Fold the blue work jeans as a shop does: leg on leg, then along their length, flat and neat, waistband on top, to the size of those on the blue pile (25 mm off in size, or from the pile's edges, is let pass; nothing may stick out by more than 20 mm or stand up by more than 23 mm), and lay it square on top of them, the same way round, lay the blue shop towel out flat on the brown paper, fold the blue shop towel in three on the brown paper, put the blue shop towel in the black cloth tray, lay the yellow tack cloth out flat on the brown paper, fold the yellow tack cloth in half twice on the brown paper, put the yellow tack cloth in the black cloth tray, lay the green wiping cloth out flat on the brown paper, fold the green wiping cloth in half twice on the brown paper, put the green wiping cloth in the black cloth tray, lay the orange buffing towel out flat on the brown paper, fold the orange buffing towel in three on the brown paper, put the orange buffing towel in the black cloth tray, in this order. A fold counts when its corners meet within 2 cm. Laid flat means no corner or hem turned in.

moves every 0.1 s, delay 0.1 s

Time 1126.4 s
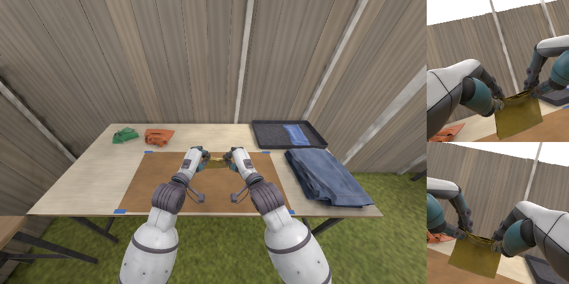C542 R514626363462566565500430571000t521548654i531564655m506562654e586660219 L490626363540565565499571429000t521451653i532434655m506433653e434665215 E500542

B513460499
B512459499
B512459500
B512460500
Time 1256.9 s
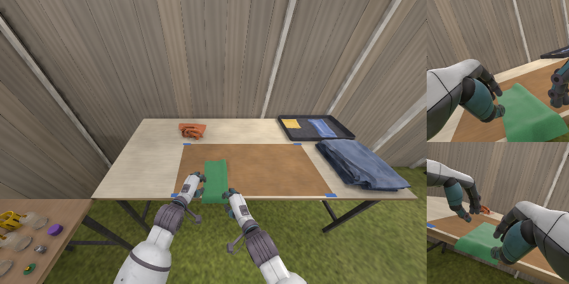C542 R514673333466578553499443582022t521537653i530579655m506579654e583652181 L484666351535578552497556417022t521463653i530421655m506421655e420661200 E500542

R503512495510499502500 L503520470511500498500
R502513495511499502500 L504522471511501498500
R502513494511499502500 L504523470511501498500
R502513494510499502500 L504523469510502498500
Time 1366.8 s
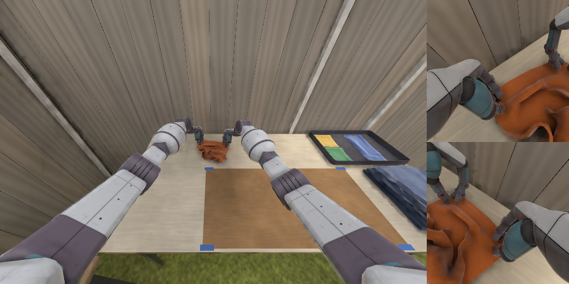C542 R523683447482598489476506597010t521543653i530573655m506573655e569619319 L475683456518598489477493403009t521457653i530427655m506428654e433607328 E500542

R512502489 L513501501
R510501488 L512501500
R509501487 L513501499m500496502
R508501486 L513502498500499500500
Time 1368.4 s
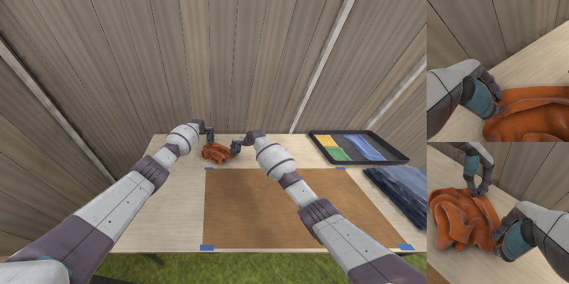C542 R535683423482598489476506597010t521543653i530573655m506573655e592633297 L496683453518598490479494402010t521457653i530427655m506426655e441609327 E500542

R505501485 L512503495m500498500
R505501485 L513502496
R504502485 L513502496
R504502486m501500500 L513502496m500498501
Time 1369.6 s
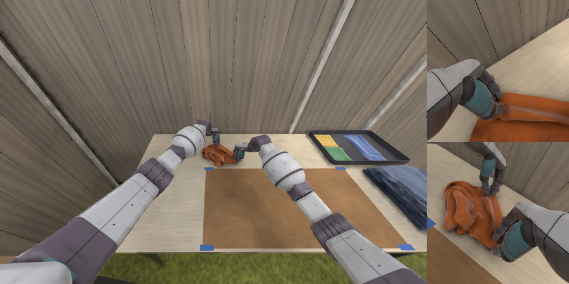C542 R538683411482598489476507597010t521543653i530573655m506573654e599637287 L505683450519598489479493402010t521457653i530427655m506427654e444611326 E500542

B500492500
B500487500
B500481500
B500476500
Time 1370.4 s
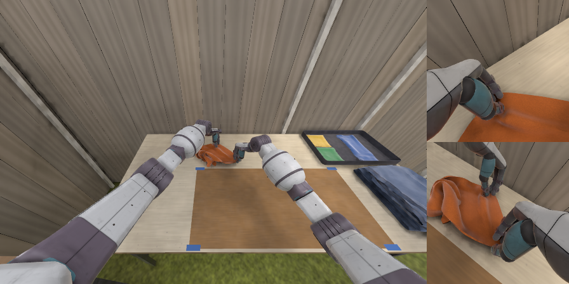C542 R538683411482598489476507597010t521543653i530573655m506573654e597637287 L505683450519598490479494402009t521457653i530427655m506428655e442611326 E500542

Lm500497501 B500464500
B500464500
B500465500
B500467500
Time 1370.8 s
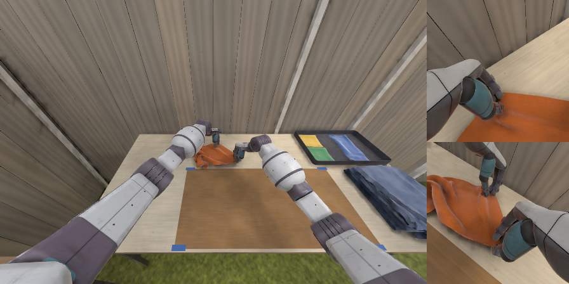C542 R538683411481598489476507597010t521543653i530573655m505573654e597637287 L505683450518598489479493402009t521457653i530427655m506427655e442611326 E500542

Rm501500501 Lm500497501 B501469500
B501472500
B500476500
Rm500501500 B500480500
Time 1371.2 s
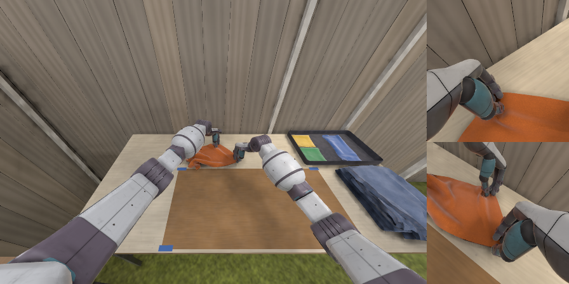C542 R538683411481598489476507597010t521543653i530573655m506572655e597637287 L505683450518598489479493402009t521457653i530427655m506427654e442611326 E500542

B500485500
B500491500
hold
hold
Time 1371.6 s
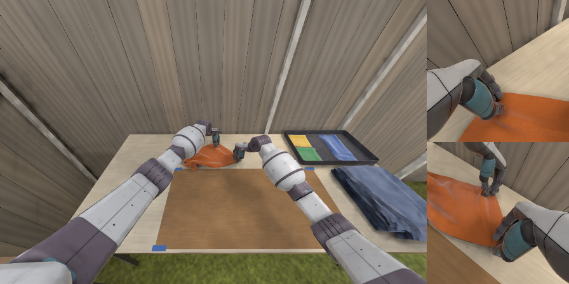C542 R538683411481598489476507597010t521543653i530573655m506573654e598637287 L505683450518598489479493402010t521457653i530427655m506427654e443611326 E500542

Rm499502501 Lm499497501
hold
hold
hold
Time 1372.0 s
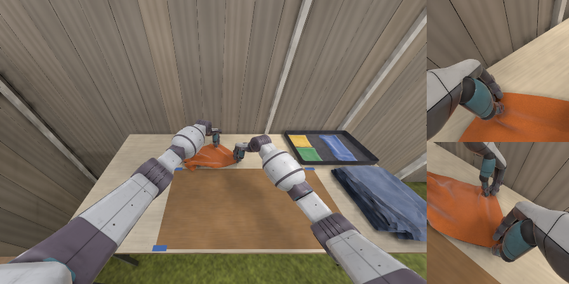C542 R538683411482598489476507597010t521543653i530573655m506573654e599637287 L505683450519598489479493402010t521457653i530427655m505426654e444611326 E500542

hold
Lm500498501
hold
Rm500502501
R500500500 L501501500
R499501495 L505501500m501498501
R497501490 L510501500
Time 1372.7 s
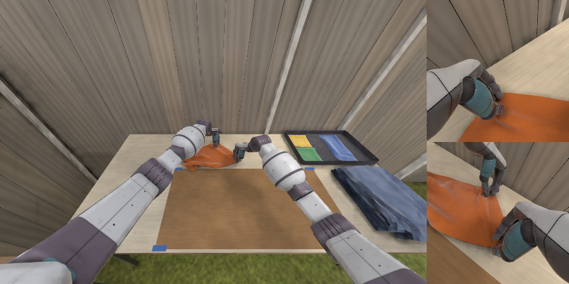C542 R538683411482598489476507597010t521543653i530573655m505574655e599637287 L506683449519598489479493402010t521457653i530427655m505426654e444611326 E500542

R496502487 L513502499
R497502486 L512502498
R497502486 L512502498m500499501
R496502486 L512502499
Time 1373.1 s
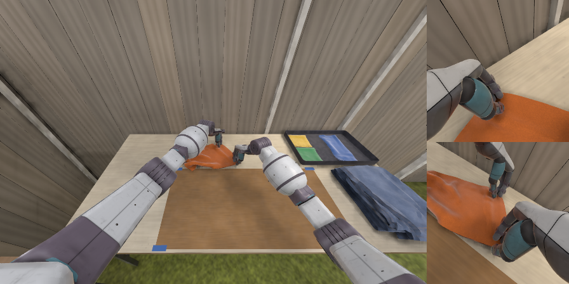C542 R537683406482598489476506597011t521543653i530573655m505574655e600638283 L510683449519598489479493402010t521457653i530427655m506426654e447611327 E500542

R495502487499499500500m501500500 L513502498499500500500m499499501
R494502488m501499500 L514502498
R493502488 L514502498m499498502
R493502488m500499500 L514502497
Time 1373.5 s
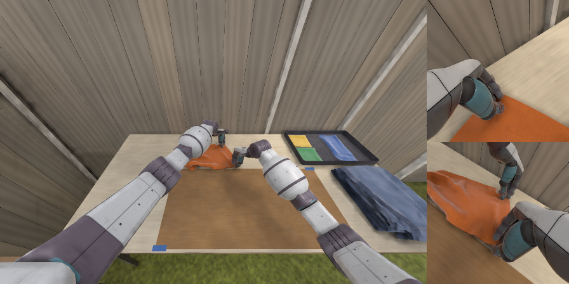C542 R535683400482598489476507597010t521543653i530573655m506574655e602640280 L516683448519598489479493402009t521457653i530427655m506428654e451610327 E500542

R492502488 L514502496m500497502
R493502488 L513502497
R495502492 L509502498
Lm500496501
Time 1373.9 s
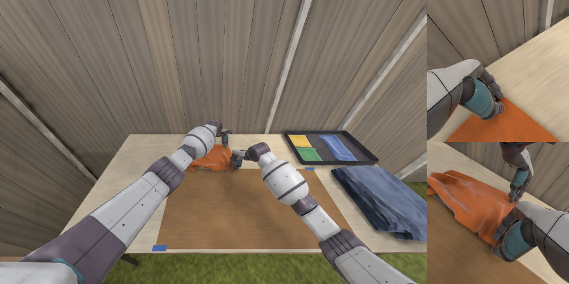C542 R532683395482598489476507597010t521543653i530573655m506573654e602641276 L522683447518598489479493402009t521457653i530427655m506428655e454610327 E500542

Rm499501500
hold
L500502500
B500498500
B500494500
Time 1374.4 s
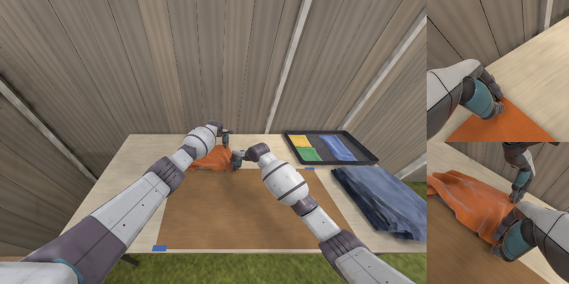C542 R531683395482598489476507597010t521543653i530573655m505573654e602642276 L522683447519598489479493402010t521457653i530427655m506427654e455610327 E500542

Rm500501501 Lm500497502 B500489500
B500484500
B500480500
B500476500
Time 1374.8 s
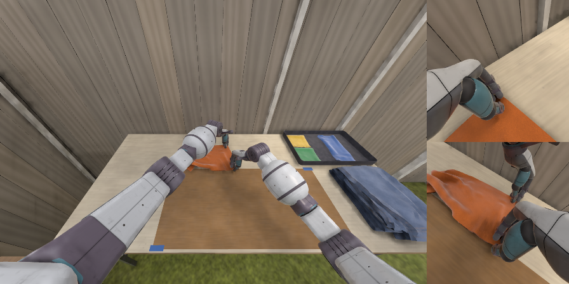C542 R532683395482598489476507597010t521543653i530573655m506573654e603642276 L522683447519598489479493402010t521457653i530427655m506427655e455610327 E500542

B500472500
B501469500
B501467500
Rm501502501 B500466499
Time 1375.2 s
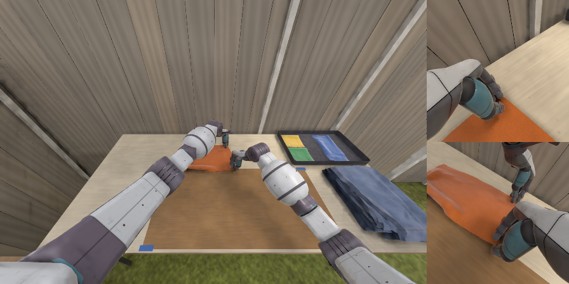C542 R532683395482598489476507597010t521543653i530573655m506573654e603642276 L522683447519598489479493402010t521457653i530427655m506427655e455610327 E500542

B500464499
B500463500
Lm500497501 B500463500
B501464500
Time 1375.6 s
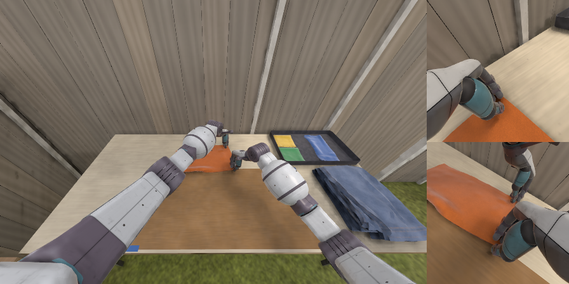C542 R531683395482598489476507597010t521543653i530573655m507573654e603642276 L522683447519598489479493402010t521457653i530427655m506427655e455610327 E500542

Rm499501502 B501465500
B500466500
B500468500
Rm499502501 B500472500
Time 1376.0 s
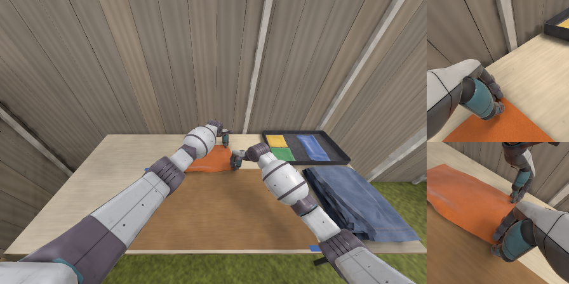C542 R531683395482598489476507597010t521543653i530573655m506572655e602642276 L522683447518598489479493402010t521457653i530427655m506427654e455610326 E500542

B500475500
B500479500
Rm500503501 B501483500
B500487500
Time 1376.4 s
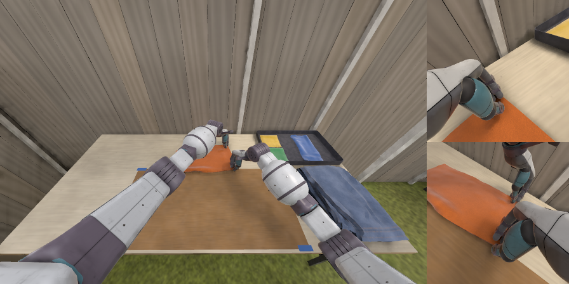C542 R531683395482598489475507597010t521543653i530573655m505572655e602642276 L522683447518598489479493402010t521457653i530427655m506427654e454610327 E500542

B500492500
Lm500498502
hold
hold
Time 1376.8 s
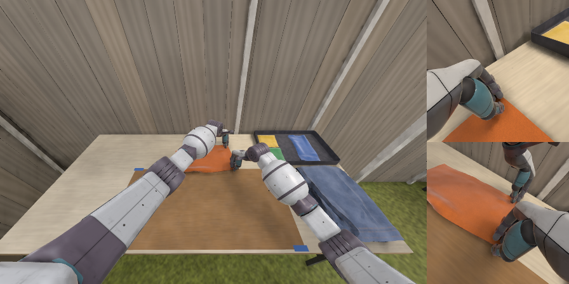C542 R531683395482598489475507597010t521543653i530573655m506573655e602642276 L522683447518598489479493402010t521457653i530427655m506426654e454610327 E500542

R499501501 L493490499
Rm500503501 L486480497
L476483496m500500499
L470493494500500499500m500502499
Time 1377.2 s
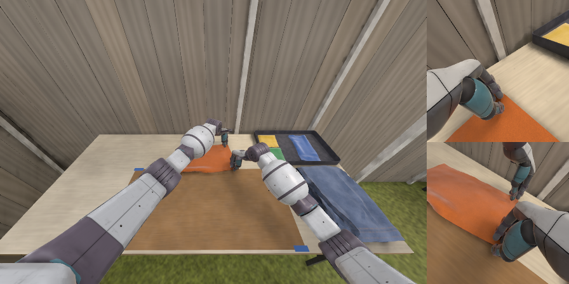C542 R531683395482598488476507597010t521543653i530573655m506573654e602642276 L519678446518598489479493402011t521457653i530427655m506425656e449612326 E500542

L468500493m500502499
R500501500 L469499494m500501499
L469498494
Rm500501500 L468499494
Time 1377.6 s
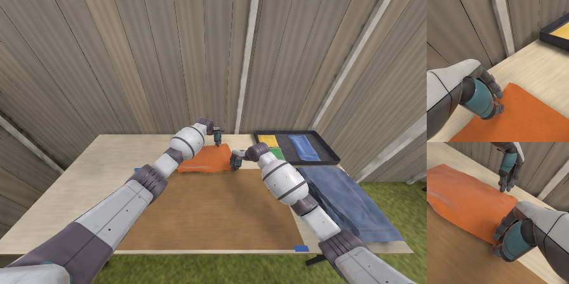C542 R531683395482598489476507597010t521543653i530573655m506574655e602642276 L506676443519598490479494402010t521457653i530427655m506427655e437617322 E500542

L468500493
L468500493e473503492
L468499494
L468498494
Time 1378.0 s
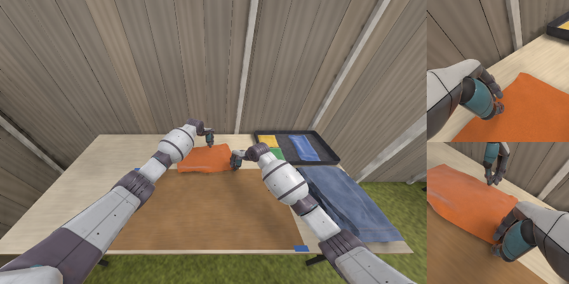C542 R531683395482598488476507597010t521543653i530573655m506574654e602642276 L492675440519598489479493402010t521457653i530427655m506427654e425620318 E500542

Rm500500501 L469500493
L469499494
L469499494
L469502493
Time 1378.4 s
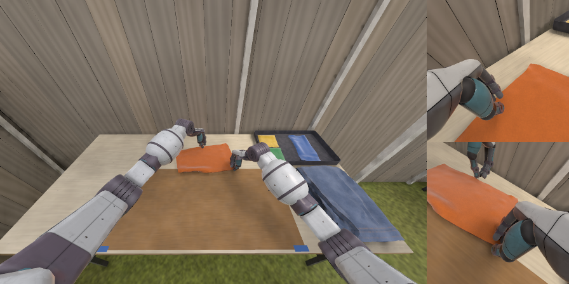C542 R531683395482598488476507597010t521543653i530573655m506574655e602642276 L478674438519598489479494402010t521457653i530427655m506427654e414621314 E500542

L469504493
Rm500499500 L469503493
L469503493
L468503493
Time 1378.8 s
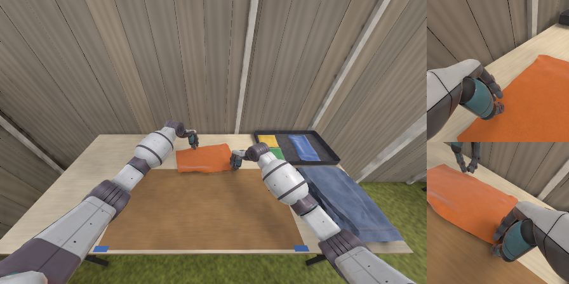C542 R531683395482598489476507597010t521543653i530573655m506574655e602642276 L465675435519598489479493402010t521457653i530427655m506427654e405622309 E500542

L468503494
L469503494
L469504493e480497491
L468503493
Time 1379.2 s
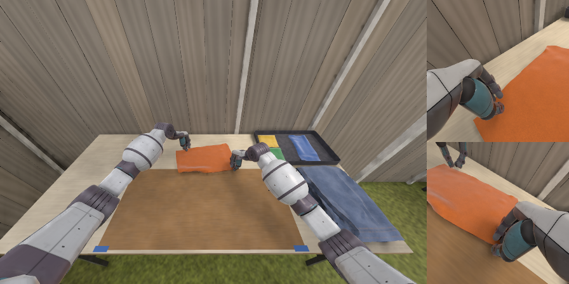C542 R531683395482598488476507597010t521543653i530573655m506573655e602642276 L451676432519598489479493402010t521457653i530427655m506427654e397622305 E500542

Rm499500500 L469503493
L472503494
Rm500501500 L483502496
Rm500501500
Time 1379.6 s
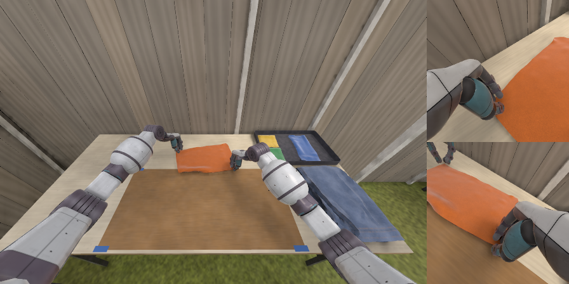C542 R531683395482598488476507597010t521543653i530573655m505573654e602642276 L438677429519598489479493402010t521457653i530427655m506427654e389621300 E500542

L501501500
Rm500501500
L500501500
L500506500
